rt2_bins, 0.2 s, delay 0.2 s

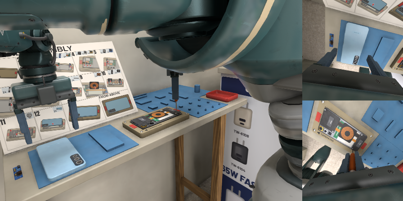R 328 -24 86, 0 1 -100, 72 -69 -1, 15. L 362 341 74, 0 0 -100, 1 -100 0, 92. Base. Camera -116 395 271, 77 -56 -31, -60 -80 -6

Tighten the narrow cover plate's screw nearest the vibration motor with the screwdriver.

0 129 129 129 128 128 108 255 128 128 128 128 128 128 43 128 128 128
